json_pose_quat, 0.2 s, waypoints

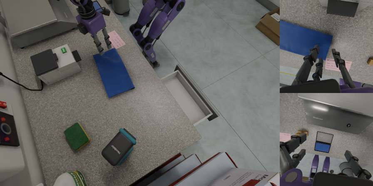R 562 30 1081, 0 0 -100, 0 -100 0, 128. L 561 395 974, -3 13 -99, 36 -93 -13, 40. Camera 649 935 1550, -20 -35 -91, -87 49 0
{"right": {"position": [0.562, 0.030, 1.081], "rotation": [0.000, -1.000, 0.000, 0.000], "gripper": 0.128}, "left": {"position": [0.561, 0.395, 0.974], "rotation": [0.066, -0.981, -0.181, 0.005], "gripper": 0.040}}

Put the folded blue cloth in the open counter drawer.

{"left": {"position": [0.557, 0.395, 0.967], "rotation": [0.074, -0.997, -0.012, -0.001]}}
